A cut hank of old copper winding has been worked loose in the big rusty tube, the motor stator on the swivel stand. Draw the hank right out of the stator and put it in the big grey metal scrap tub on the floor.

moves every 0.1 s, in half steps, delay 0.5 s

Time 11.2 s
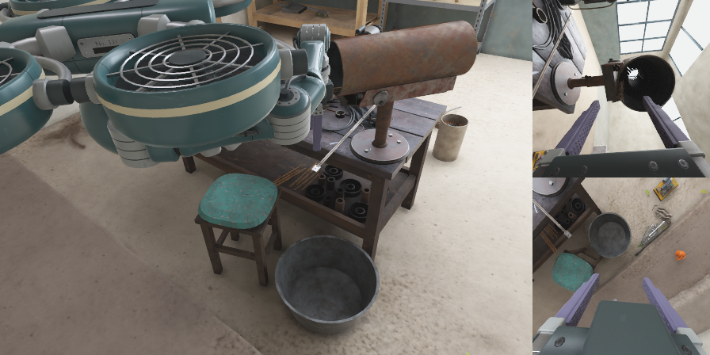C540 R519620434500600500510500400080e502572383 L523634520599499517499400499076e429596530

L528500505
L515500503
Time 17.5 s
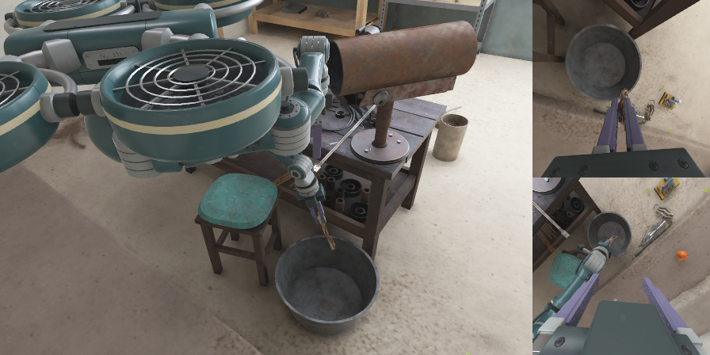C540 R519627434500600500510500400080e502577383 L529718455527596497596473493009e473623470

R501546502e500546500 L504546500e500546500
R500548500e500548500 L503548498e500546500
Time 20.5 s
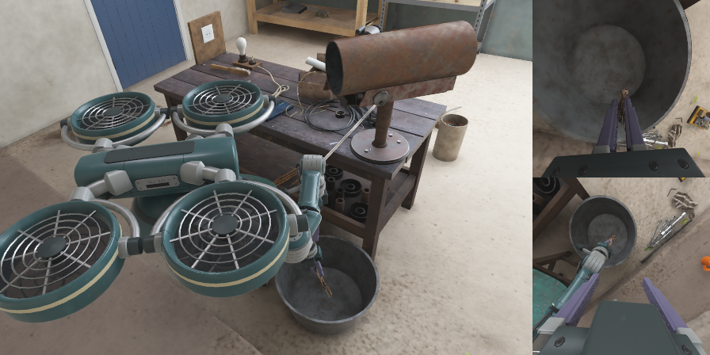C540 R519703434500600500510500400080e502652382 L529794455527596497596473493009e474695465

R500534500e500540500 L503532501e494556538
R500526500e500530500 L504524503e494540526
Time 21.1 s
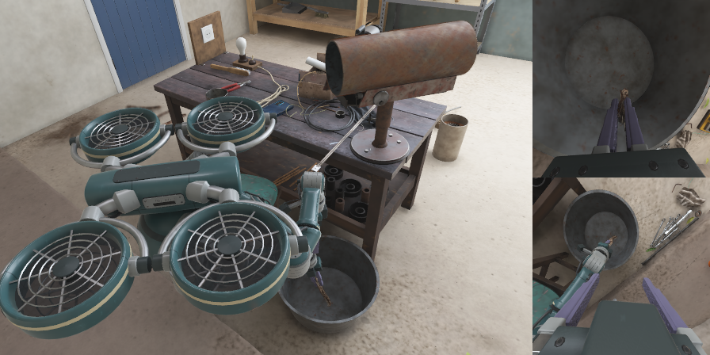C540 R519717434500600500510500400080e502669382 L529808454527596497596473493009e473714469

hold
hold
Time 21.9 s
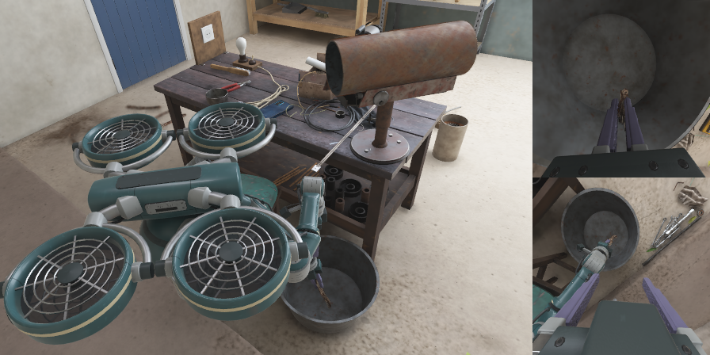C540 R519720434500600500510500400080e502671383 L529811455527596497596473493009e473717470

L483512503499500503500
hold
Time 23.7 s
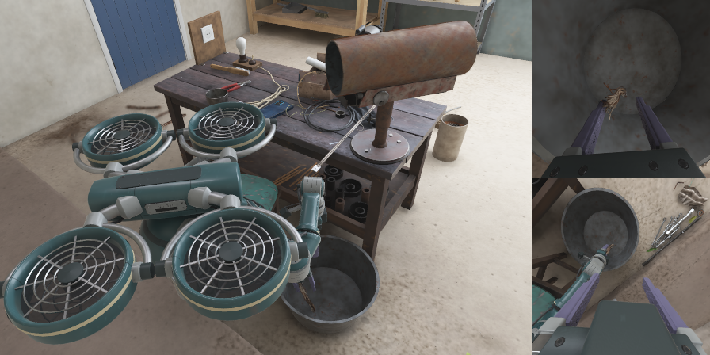C540 R519720434500600500510500400080e502672383 L516820457520598497598480492056e468721473

L578434484499500487500
L578432484499500487500
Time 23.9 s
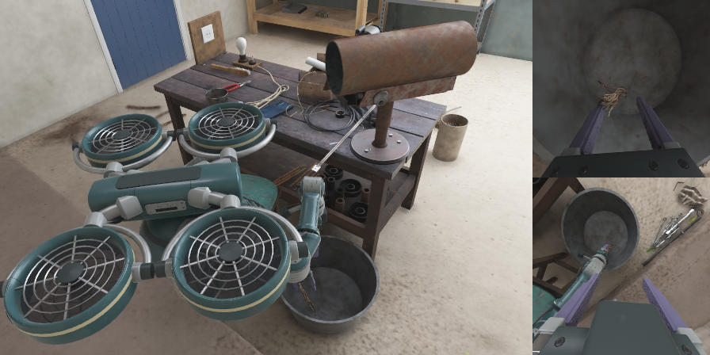C540 R519720434500600500510500400080e502672383 L516820457519598497598480492056e468721473

L572434485499500489500
L561440486497500490500
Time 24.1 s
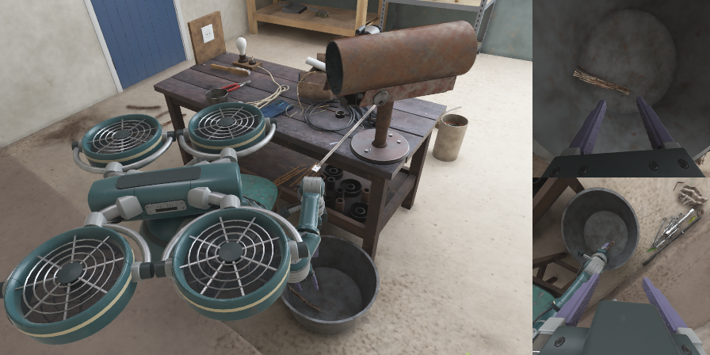C540 R519720434500600500510500400080e502672383 L521816456522598497597478492056e470720474

L547452490498500492500
L533466493501500493500
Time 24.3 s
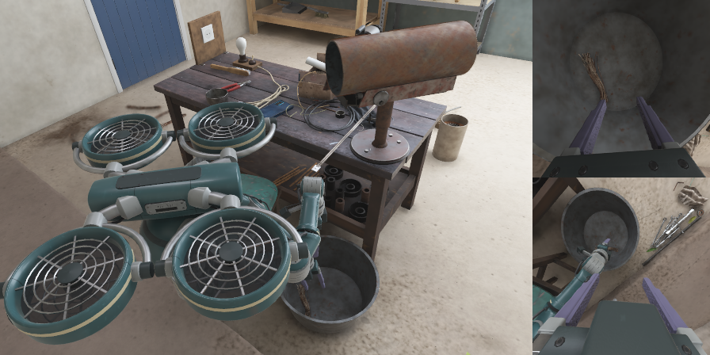C540 R519720434500600500510500400080e502672383 L529809454526597496596474492056e473717474

L518482495
hold
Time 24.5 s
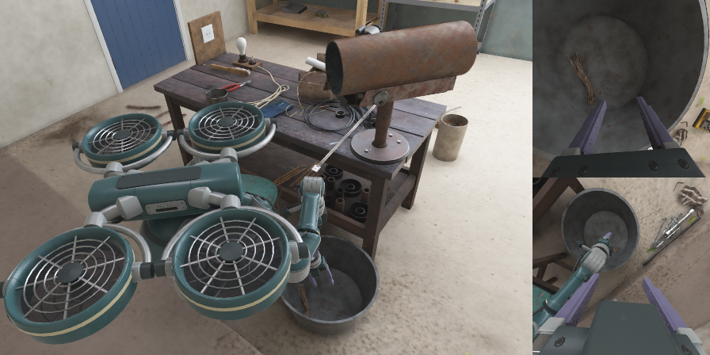C540 R519720434500600500510500400080e502672383 L535804453529595497595470492056e475716473

hold
hold
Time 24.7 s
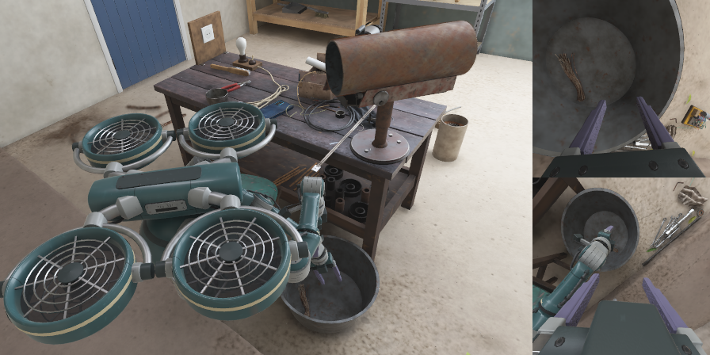C540 R519720434500600500510500400080e502672383 L542797451532594496594467493056e478713472

hold
hold
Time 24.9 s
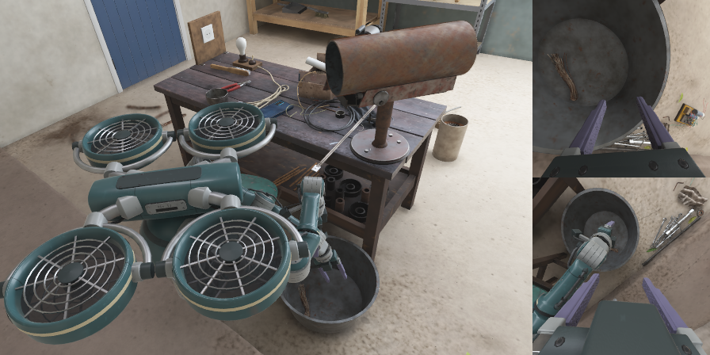C540 R519720434500600500510500400080e502672383 L546793451535594495593465493056e479711472

hold
hold
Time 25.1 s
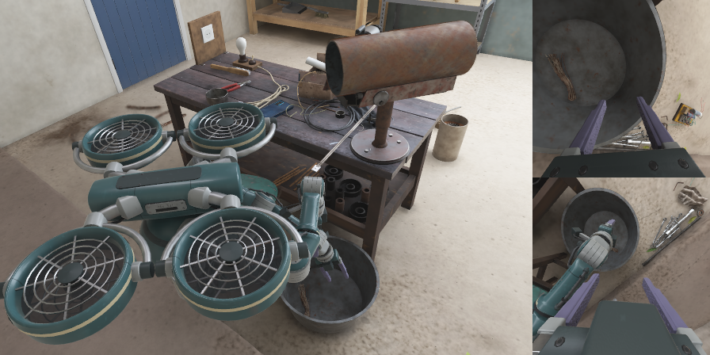C540 R519720434500600500510500400080e502672383 L546793450535593496593464492056e479710471

hold
hold
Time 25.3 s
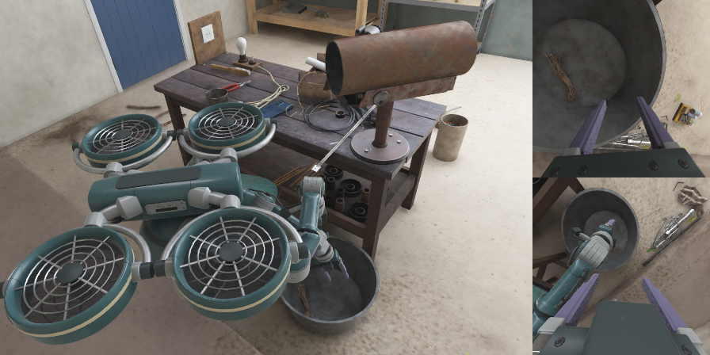C540 R519720434500600500510500400080e502672383 L546793450535593496593464492056e479710471

hold
hold
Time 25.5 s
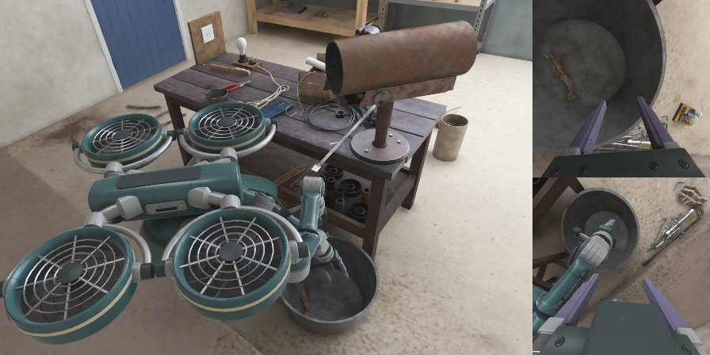C540 R519720434500600500510500400080e502672383 L546793450535593496593464492056e479710471

hold
hold
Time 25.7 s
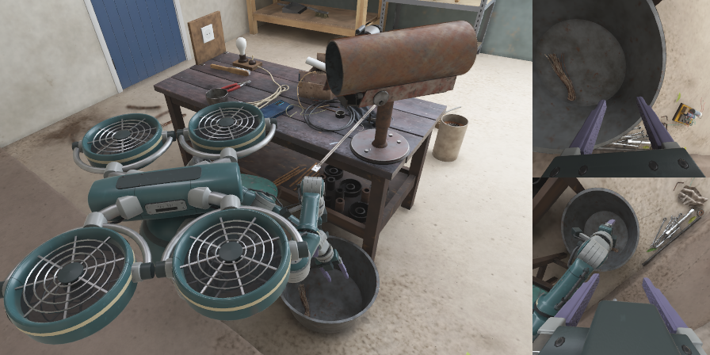C540 R519720434500600500510500400080e502672383 L546793450535593496593464492056e479710471

hold
hold
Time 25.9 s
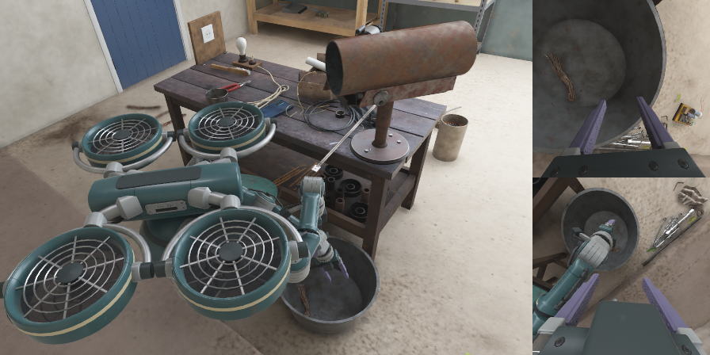C540 R519720434500600500510500400080e502672383 L546793450535593496593464492056e479710471

done
